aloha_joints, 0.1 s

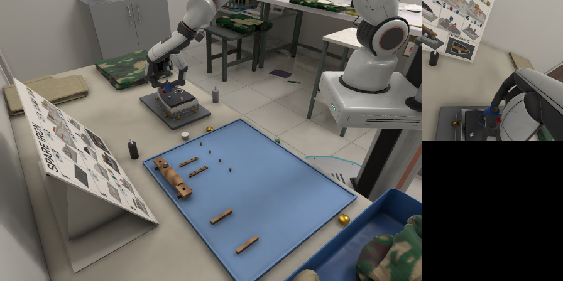R joints -6 30 93 -3 22 -10, 764 102 110, 1 0 -100, 99 14 1, 9, tips 24 45 154, 25 85 156, 9 64 89, -14 60 80, -31 60 72. Torso joints 466. Base. Camera 537 955 551, 7 -79 -61, -100 -8 -2
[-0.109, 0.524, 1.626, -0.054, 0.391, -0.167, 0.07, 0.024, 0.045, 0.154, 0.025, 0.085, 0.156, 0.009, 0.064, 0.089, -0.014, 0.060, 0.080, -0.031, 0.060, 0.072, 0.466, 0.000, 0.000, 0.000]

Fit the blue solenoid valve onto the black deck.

[-0.088, 0.541, 1.643, 0.073, 0.360, -0.319, 0.00, 0.026, 0.057, 0.150, 0.027, 0.073, 0.151, 0.009, 0.064, 0.089, -0.014, 0.060, 0.079, -0.031, 0.059, 0.072, 0.466, 0.000, 0.000, 0.000]
